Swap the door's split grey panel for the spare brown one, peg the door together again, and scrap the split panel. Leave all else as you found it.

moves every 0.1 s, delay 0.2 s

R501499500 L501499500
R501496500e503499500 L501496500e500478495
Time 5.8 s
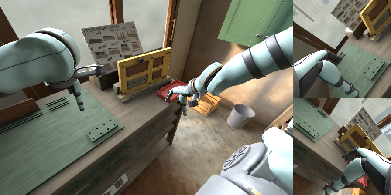C541 R538590343500600500443500582081t513490603i518589604m503589605e589494290 L453568326500600500557500418081t513510603i518411604m503410605e409538261 E465538

R501489499e508496500 L501489498e504448488
R501484498e511493501 L501483497e508438485
R502486498e511494503 L501485498e511448487
Re508500504 Le510465491
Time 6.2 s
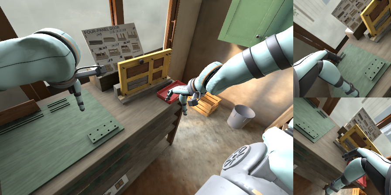C541 R537590343500600500443500582081t513490603i518589604m503589605e590494290 L453568326500600500557500418081t513510603i518411604m503410605e409529258 E465538

hold
R499500501
hold
hold
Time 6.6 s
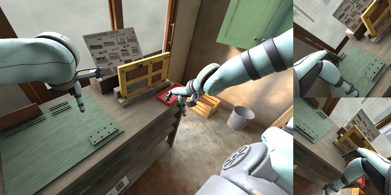C540 R536591345500600500443500582081t513490603i518589604m503589605e592498293 L451569328500600500557500418081t513510603i518411604m503410605e411517256 E465538

hold
hold
Li501500500
Li502500500m501500500
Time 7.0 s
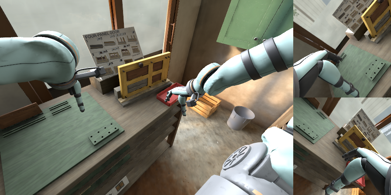C540 R536591345500600500443500582081t513490603i518589604m503589605e592497293 L452569327500600500557500418081t513510603i518411604m503410605e412517256 E465538

Lm502500500
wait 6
Ri501500500
Ri502500500m501500500
Rm502500500
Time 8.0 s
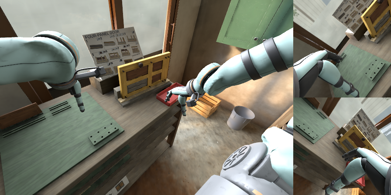C540 R536591345500600500443500582081t513490603i518589604m503589605e592497293 L451569327500600500557500418081t513510603i520411604m505410605e412517256 E465538

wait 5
Re508506501
Re517514502
Re521518502
Re520519502
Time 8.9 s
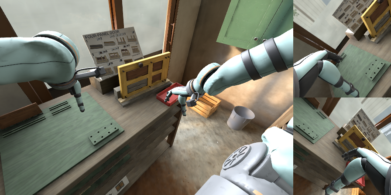C540 R537591345500600500443500582081t513490603i520589604m505589605e594498293 L452569327500600500557500418081t513510603i520411604m505410605e412517256 E465538

R500499500t500501500i500496501m500498500e519520503 Lt500499500i500504501m500502500
R492497501t500507501i500490501m500493500e513518509 L497500497502501503500t500493501i500510501m500507500
R480495502t500512501i500486501m500488500 L493503494505502506500t500488501i500514501m500512500
R465492505t500508501i500494500m500488500 L488507489509503510500t500485501i500512500m500512500
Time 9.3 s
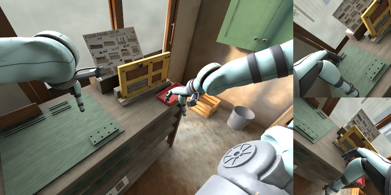C540 R536591345500600500443500582081t513490603i520588605m505589605e602507294 L451569327500600500557500418081t513510603i520412605m505411605e412517256 E465538

R454488507t500505500i500496500m500495500 L483510485512504514500t500488500i500511500m500512500
R449486508500501501500t500503500i500501500e494596567 L480512484514504516500t500489500i500511500m500512500
R446485510t500510501i500496500m500496500e466592568 L480512483515505517500t500487500i500511500m500512500
R440485509501499500500t500503500i500498500m500497500 L479513481516505518500t500488500i500511500m500512500
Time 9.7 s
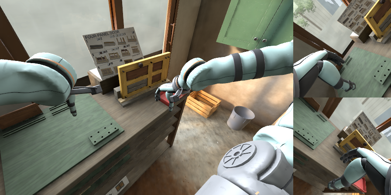C540 R522588347500600499443501582064t513500605i520576606m505577605e605524310 L446572323486598513552519417056t513495605i520428606m505425605e407516253 E465538

R438485507t500509500i500496500m500495500 L477514480516505518500t500490500i500506500m500507500
R439484507t500497499i500501500m501500500 L477514480515505518500t500497500i500504500m500505500
R441484508t500497500i500501500m500501500 L478514480515505518500t500499500m500501500
R442484508501500500500 L479514481516505518500t500492498i500505499m500505499e478537493
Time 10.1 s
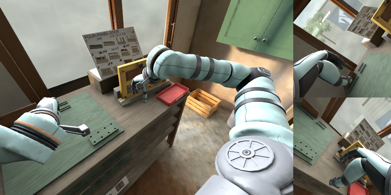C540 R497581351499600499443501582054t513507605i520573606m505573605e583553335 L435577316463585538536551422029t513481605i520441606m505439605e401519248 E465538

R443485508t500499500 L479514481516505518500t500499500i500501500m500501500
R445485508 L478515481516505519500t499500500i500499500m500501500e474549481
R449486508 L478515481517505519500t500502500e475549476
R459488506 L477515481517505519500t500501500e481539475
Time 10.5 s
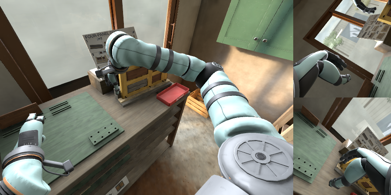C540 R470575354501600499443502582057t513504605i520574606m505574605e555553343 L425583308448561560513575435020t513476604i520445605m505443605e393533245 E465538

R473492505 L477515482517505519500e485531476
R488495504 L479514483516505518500e488527476
R498498502 L480514484514504516500e490524477
L484510487511503513500e493517481
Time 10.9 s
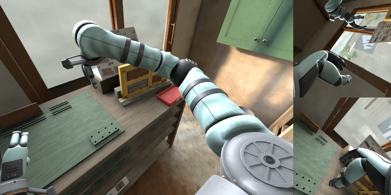C540 R452570357501600499443501582057t513505605i520574606m505574605e536551342 L415589300441527576486589457023t512478604i520443605m505443605e385550234 E465538

L490507491508503510500e496513487
L494503495505502506500
hold
hold
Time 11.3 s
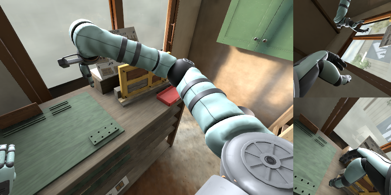C540 R451570357500600500443500582057t513505605i520574606m505574605e535551342 L407593295442502582466590474023t512479604i520443605m505443605e382559226 E465538

hold
hold
hold
R502498500
R503497500 L503497500
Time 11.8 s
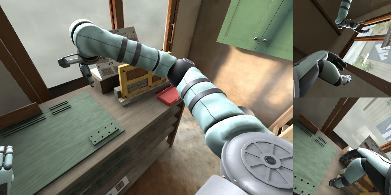C540 R451570357500600500443500582057t513505605i520574606m505574605e535551342 L407593294443500582464590475023t512479604i520443605m505443605e381559226 E465538

hold
R503498500
hold
hold
hold
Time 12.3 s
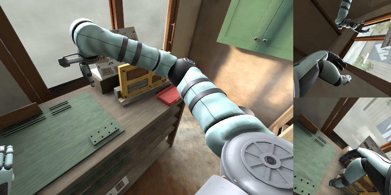C540 R451569357500600500443500582057t513505605i520574606m505574605e535551342 L407593294443500582464590475023t512479604i520443605m505443605e382559226 E465538

B501496500
B503490501
B506482501
B508475501
